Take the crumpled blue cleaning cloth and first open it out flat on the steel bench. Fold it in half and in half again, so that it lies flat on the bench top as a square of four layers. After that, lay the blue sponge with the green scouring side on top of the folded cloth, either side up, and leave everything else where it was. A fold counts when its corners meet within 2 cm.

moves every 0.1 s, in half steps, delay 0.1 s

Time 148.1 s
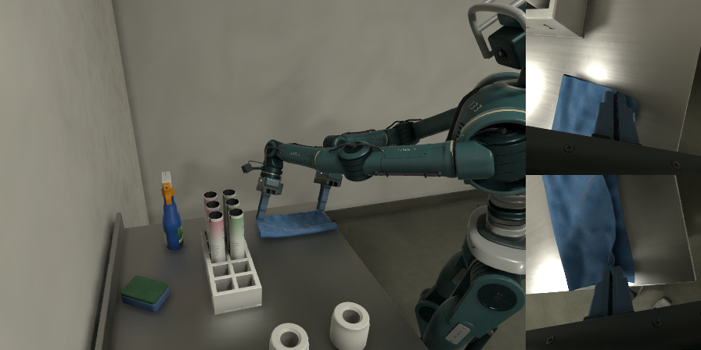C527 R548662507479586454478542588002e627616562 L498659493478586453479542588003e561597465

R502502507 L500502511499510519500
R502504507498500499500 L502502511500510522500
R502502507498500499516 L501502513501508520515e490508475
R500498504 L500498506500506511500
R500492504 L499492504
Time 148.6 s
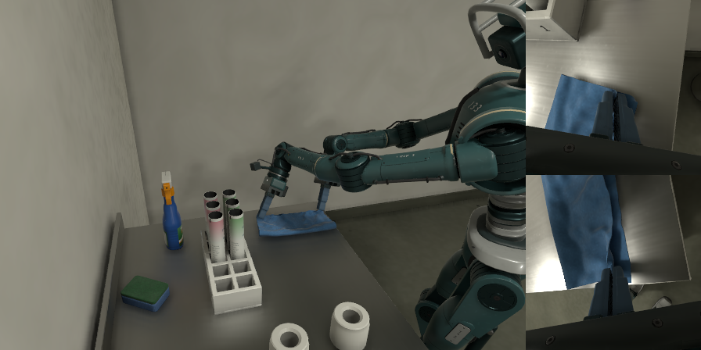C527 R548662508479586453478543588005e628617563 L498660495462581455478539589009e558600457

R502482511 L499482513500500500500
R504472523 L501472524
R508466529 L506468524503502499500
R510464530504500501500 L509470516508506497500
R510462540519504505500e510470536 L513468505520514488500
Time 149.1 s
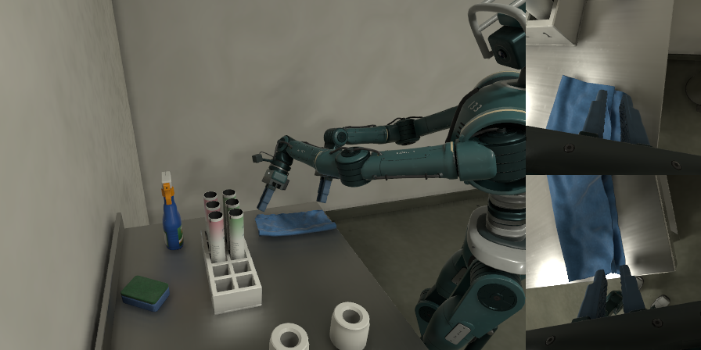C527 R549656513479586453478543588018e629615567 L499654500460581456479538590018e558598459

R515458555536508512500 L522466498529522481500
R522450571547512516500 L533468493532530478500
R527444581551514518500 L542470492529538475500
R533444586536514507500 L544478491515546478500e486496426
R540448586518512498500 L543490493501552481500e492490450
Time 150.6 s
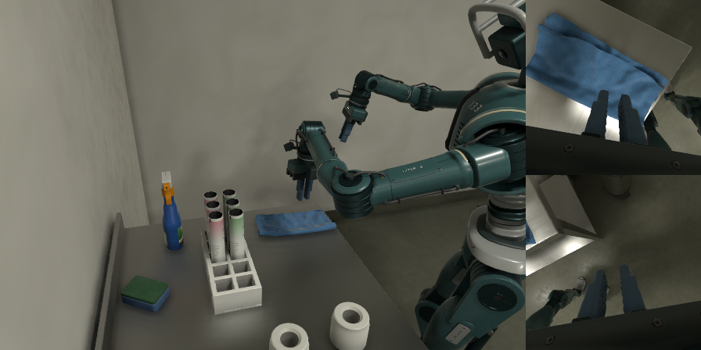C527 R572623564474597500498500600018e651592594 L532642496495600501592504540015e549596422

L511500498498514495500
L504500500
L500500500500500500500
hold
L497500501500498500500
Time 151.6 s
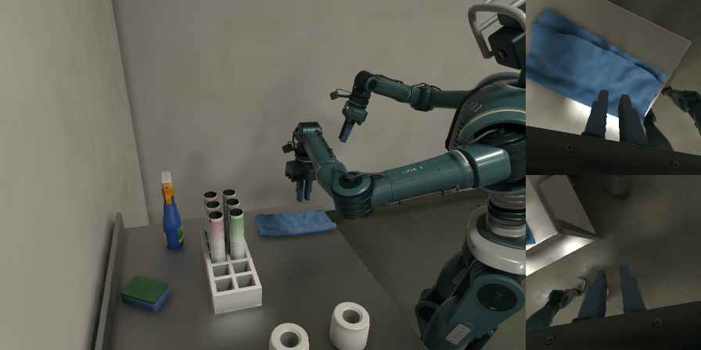C527 R572623563474597500498500600018e651592594 L530643496498600502589501546015e549597422

L448512501505442504500e499498508
L449512499505444504500
L451514500504444506500
L452516501502442505500
L453518499502442507503
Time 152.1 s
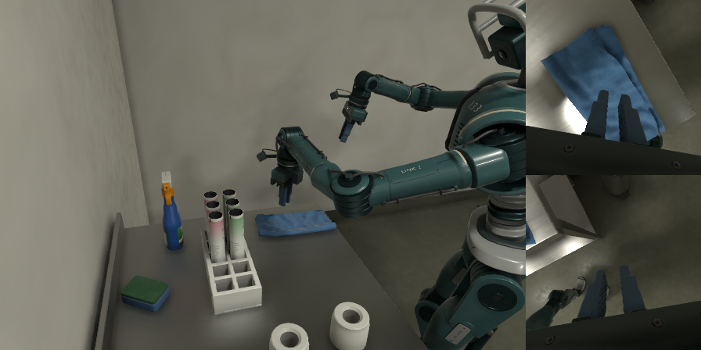C527 R572623563474597500498500600018e651592594 L516646496494600503551500586015e549598425

L453518499502444507500
L456518498502444507504
L458520499500444506500
L461520500500448506500
L468514498502458507500
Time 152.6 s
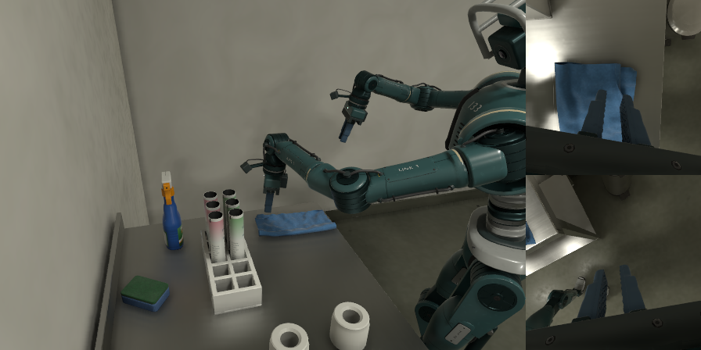C527 R572623563474597500498500600018e651592594 L503652495489599499497501600019e550599433

L477510498500470504500
L487506499501484503500
hold
hold
hold
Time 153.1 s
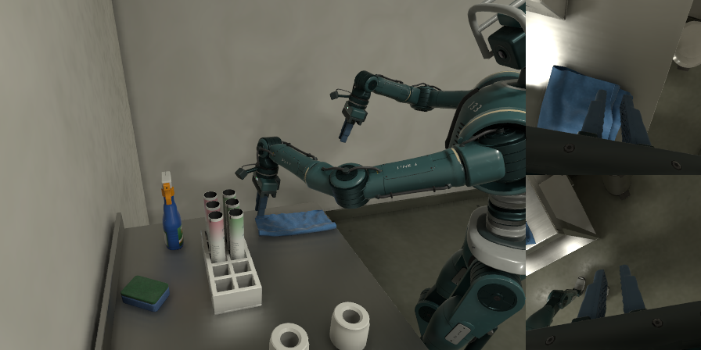C527 R572623564474597500498500600018e651592594 L498654495486599496473500596019e551600437

L500512500500502496500
L498524499500500494500
L497530501502500494500
L496528499502500494500
L498516499
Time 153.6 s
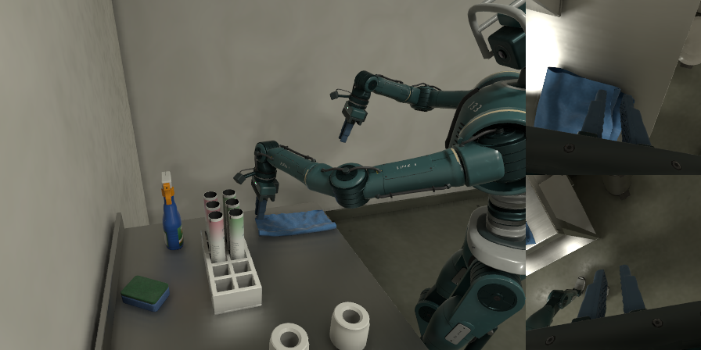C527 R572623564474597500498500600018e651592594 L497659495490599497474500596019e552601439

hold
hold
hold
L497500501500500500494
L499500504500500500489
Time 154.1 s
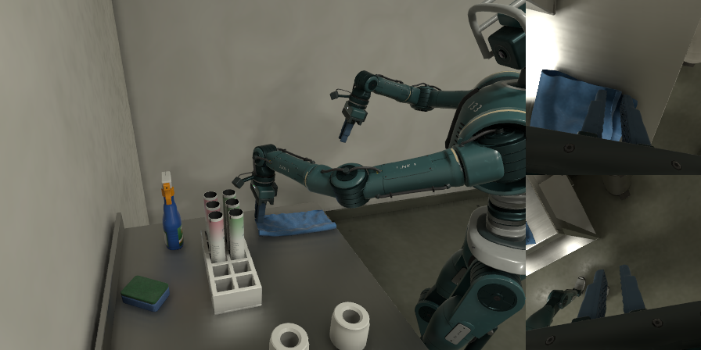C527 R572623564474597500498500600018e651592594 L497661495491600498474500596019e552601440

hold
L499500504500500500492
L498500506
hold
L499498504
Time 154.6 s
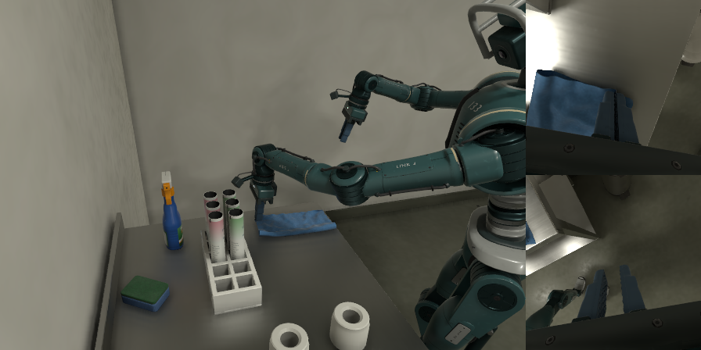C527 R572623564474597500498500600018e651592594 L497661496491600498474500596002e552601442

hold
L500500500
hold
hold
L500490500495500502500
L501480503489500506500e497484507
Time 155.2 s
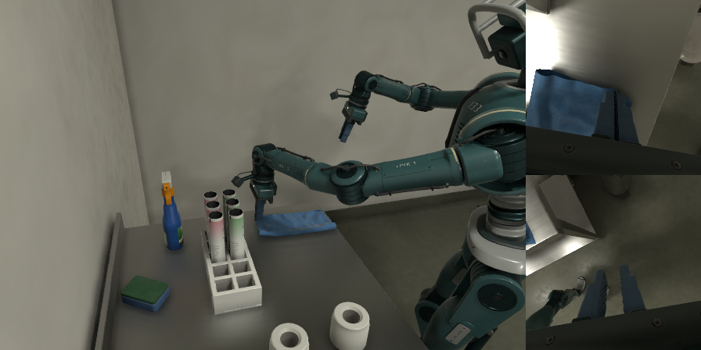C527 R572623564474597500498500600018e651592594 L497661496491600497474501596002e552600443

L502478505486500508500e499482513
L502482505484502507500e503484520
L501490509482502508500
L502498511479502509500
L502502511479502509500
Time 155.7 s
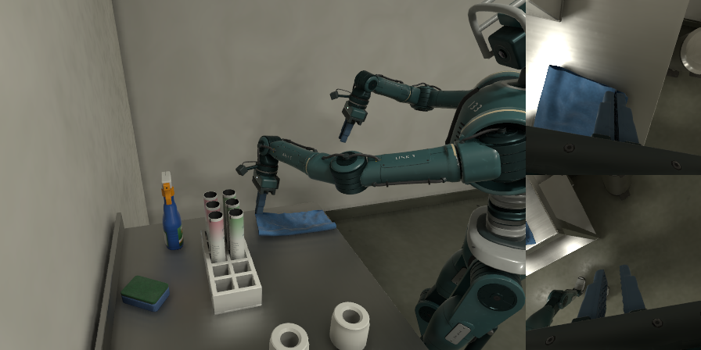C527 R572623563474597500498500600018e651592594 L497656498484597482474513596002e553596448

L502506511482502508500
L502506511482502508500
L502504511483502506500
L501502509490502505500
hold
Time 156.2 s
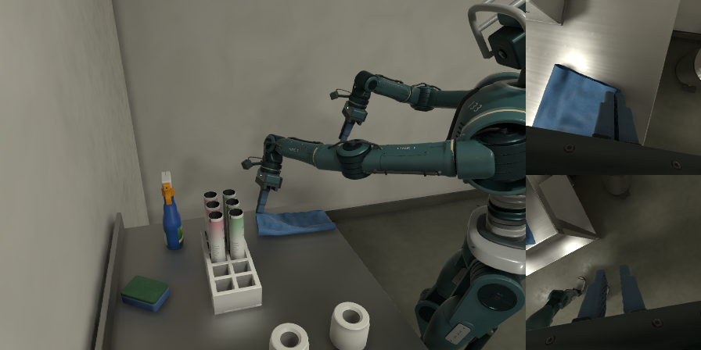C527 R572623564474597500498500600018e651592594 L498658501477592467475527593002e559595463

hold
hold
hold
L502504507496502505500
L502506511495504509513
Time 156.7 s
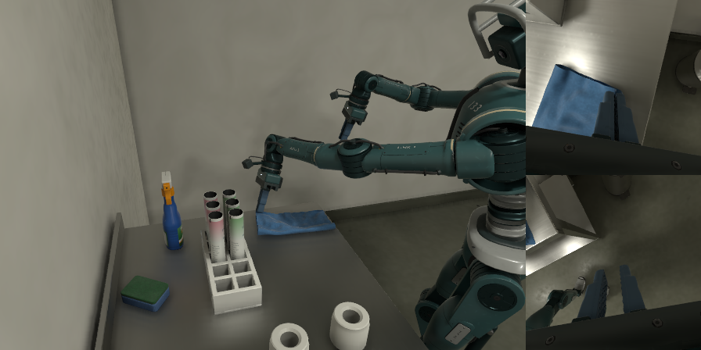C527 R572623564474597500498500600018e651592594 L498658502476591466475528593002e560595465

L501500509
L500492504
L503478508
L508468514
L510464513505508498500
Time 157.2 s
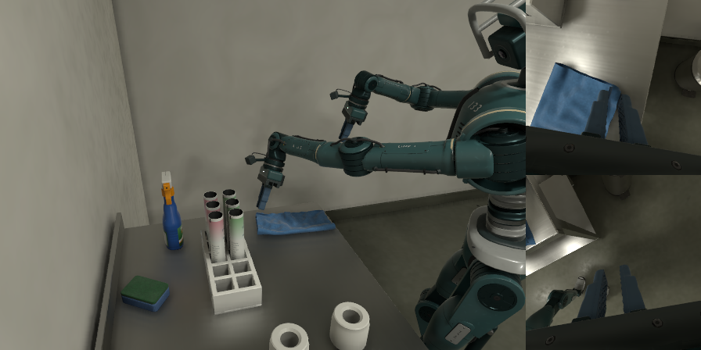C527 R572623563474597500498500600018e651592594 L499655504472589465475529593015e561594466

L517466507511516494500
L524470494516524491500
L530472490521530489500
L533474487520536486500
L539478487513546484500e481502422
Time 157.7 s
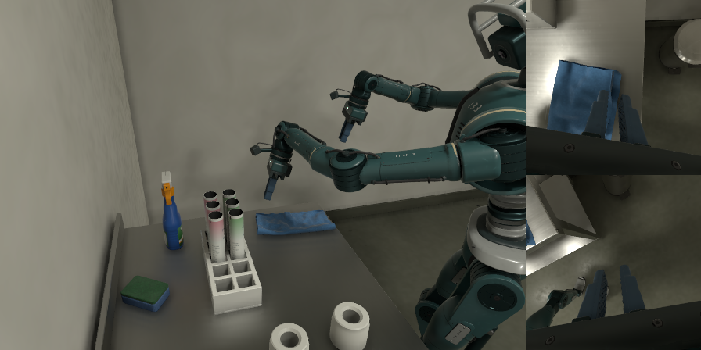C527 R572623564474597500498500600018e651592594 L504646504473595484497516599015e552595448

L543486489507556483500e486496437
L547494488500560483500
L547496488496562483500
L547498488495562485500
L549498489495560485500
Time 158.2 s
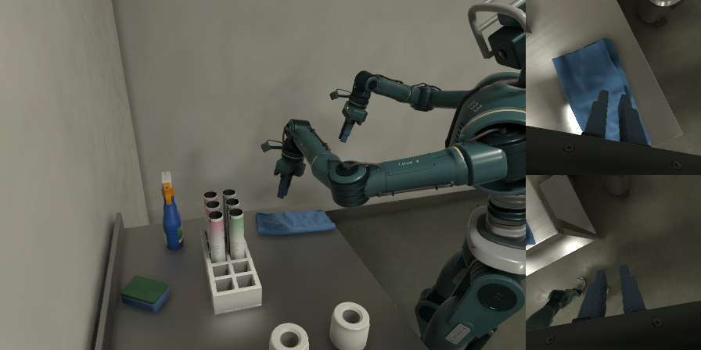C527 R572623564474597500498500600018e651592594 L516643501482598498550510586015e549595431

L549500489495560485500
L547498488495560485500
L546498486495558485500
L544498487497554486500
L536500490498544489500
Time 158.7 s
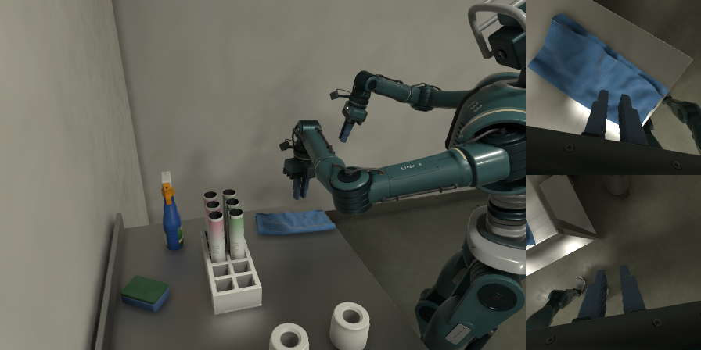C527 R572623564474597500498500600018e651592594 L530642498495600501590504544015e548595425

L524500494497530492500
L511500498497516497500
hold
L500500500
hold
L494500498500494500497
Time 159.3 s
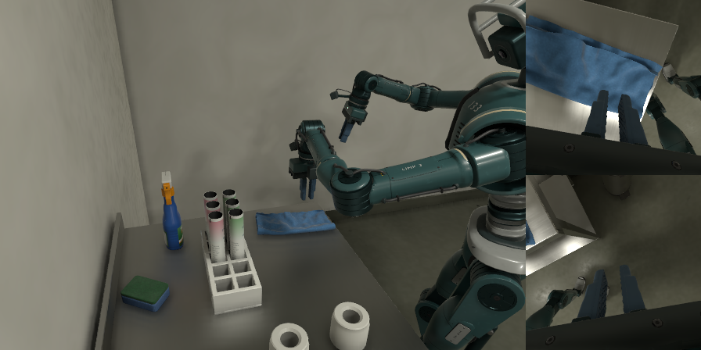C527 R572623564474597500498500600018e651592594 L534642497500600500597500526015e549595423

L479504498502478501500e498494499
L462508498502460501500
L449508498502448501500
L443510497503440503497
L441512497503438503500
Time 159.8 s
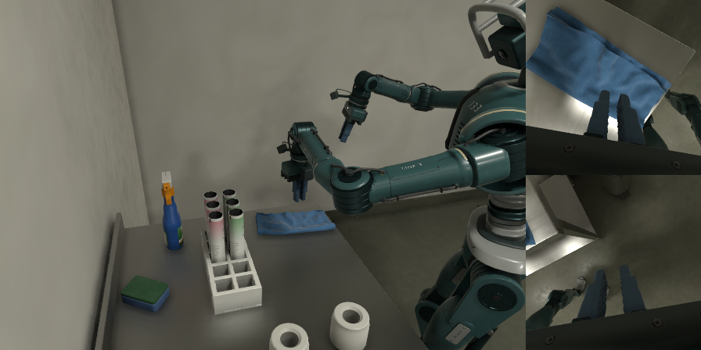C527 R572623564474597500498500600018e651592594 L527643496500600501586500551012e548595424

L441512497501438503500
L443516497503438503500
L449518499503438503500
L451520498503438503500
L454522502503438503493
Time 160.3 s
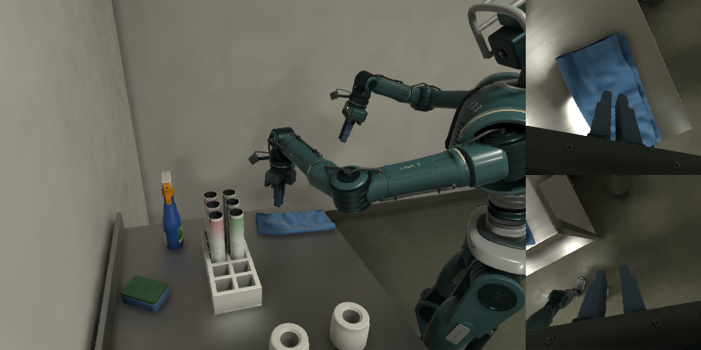C527 R572623564474597500498500600018e651592594 L511647495497600502542500591008e549597428

L456526502503438503500e503500527
L460524504503444503500
L470522501503456503500
L483522500504470501500
L489526500502484501500
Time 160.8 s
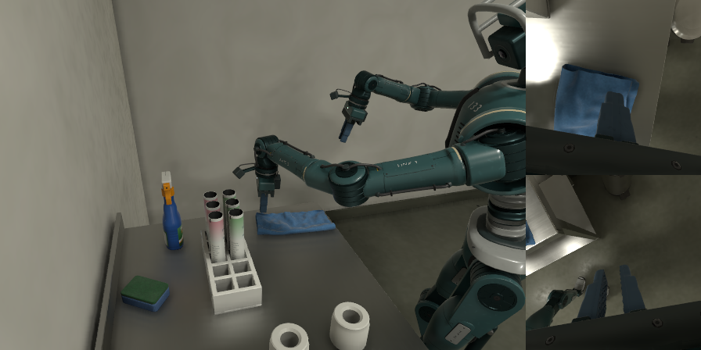C527 R572623564474597500498500600018e651592594 L500654496495600502489497599000e550597436

L494528500
L497530501
L500526500
L500514500
hold
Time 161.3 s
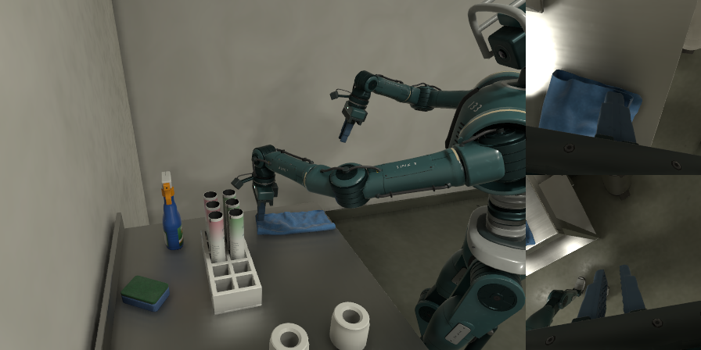C527 R572623564474597500498500600018e651592594 L499662496494600502482497598000e551600438

hold
L500502500
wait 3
L500502500
L500504500
hold
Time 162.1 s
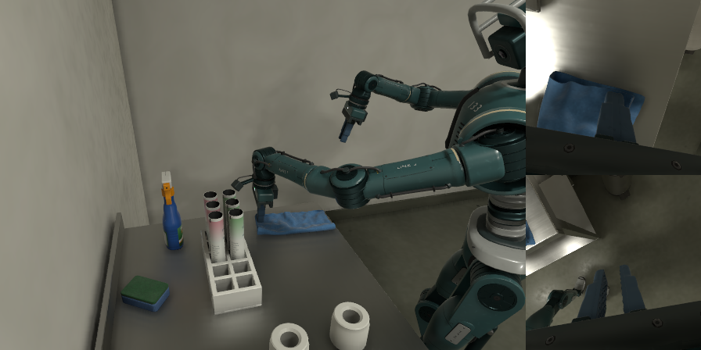C527 R572623564474597500498500600018e651592594 L498663496494600502482496598000e552601439

hold
L499504502500500500510
L500502506500500500515
L499502508
L499502508500500500510
R500500500 L498502510
